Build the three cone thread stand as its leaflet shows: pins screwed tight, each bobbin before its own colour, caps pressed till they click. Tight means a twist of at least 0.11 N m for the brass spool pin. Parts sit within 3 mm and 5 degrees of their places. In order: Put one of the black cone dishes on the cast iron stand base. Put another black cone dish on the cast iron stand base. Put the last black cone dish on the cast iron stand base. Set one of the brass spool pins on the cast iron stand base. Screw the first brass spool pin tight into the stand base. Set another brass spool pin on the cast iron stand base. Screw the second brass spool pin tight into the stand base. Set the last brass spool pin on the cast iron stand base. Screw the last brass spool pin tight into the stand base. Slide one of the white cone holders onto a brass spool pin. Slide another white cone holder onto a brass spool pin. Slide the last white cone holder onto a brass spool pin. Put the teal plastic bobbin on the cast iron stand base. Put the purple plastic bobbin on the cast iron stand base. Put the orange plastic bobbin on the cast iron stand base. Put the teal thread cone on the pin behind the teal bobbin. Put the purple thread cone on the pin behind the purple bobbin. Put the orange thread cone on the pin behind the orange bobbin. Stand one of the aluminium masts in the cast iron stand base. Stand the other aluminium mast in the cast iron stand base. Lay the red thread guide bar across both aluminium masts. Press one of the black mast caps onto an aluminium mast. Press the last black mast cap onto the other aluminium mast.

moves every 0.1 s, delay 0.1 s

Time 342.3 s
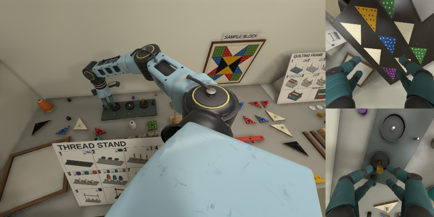C552 R425641370501600500560499420027t518479631i519522631m481522631r481478631e494559348 L384580202500600501446501416081t518548631i519452631m481451631r481548631e425536137 E436552

R505498495500462500500e505498502
R505499496500471500500e503499502
R503499497500482500500
hold
R501499499500496500500
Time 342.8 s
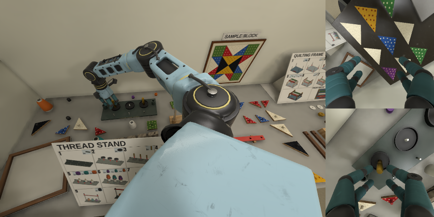C552 R427640369501600500585499447027t518479631i519522631m481522631r481478631e495558349 L384579202500600501446501416081t518548631i519452631m481451631r481548631e424536137 E436552

hold
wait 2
Rt501504500i500496500m500496500r500504500
hold
Ri500496500m500496500r500504500
R502499500t500504500i500496500m500496500r500504500
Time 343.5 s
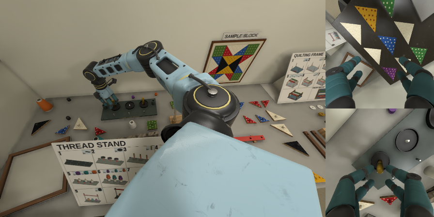C552 R427640369501600500586499449021t519482631i519519631m481519631r481481631e495558349 L384579202500600501446501416081t518548631i519452631m481451631r481548631e425536137 E436552

Ri500496500m500496500r500504500
Rt500504500i500496500m500496500r500504500
Rt500504500i500496500m500496500r500504500
Rt500504500i500496500m500496500r500504500
Rt500499500i500501500m500496500r500504500
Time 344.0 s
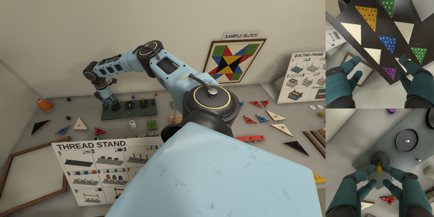C552 R427640369501600500586499449012t519487631i519514631m481514631r481487631e495558349 L384579202500600501446501416081t518548631i519452631m481451631r481548631e424536137 E436552

Rm500496500r500504500
Rm500496500r500504500
Rm500496500r500504500
Rm500496500r500504500
Rm500496500r500504500
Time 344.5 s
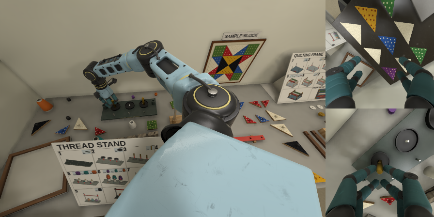C552 R427640369501600500586499449014t519485631i519515631m481507631r481493631e495558349 L384579202500600501446501416081t518548631i519452631m481451631r481548631e425536137 E436552

Rt500505498i500492497m500493497r500507497
Rt500515494i500477490m500479488r500521488
Rt500500501i500499500m500498499r500502499
R501499499500501501500t500508497i500486494m500484492r500516492
R500499500500504501500t500518491i500472484m500472481r500529481
R500500500500508500500t500524486i500465476m500464473r500536472
R499499501500515500500
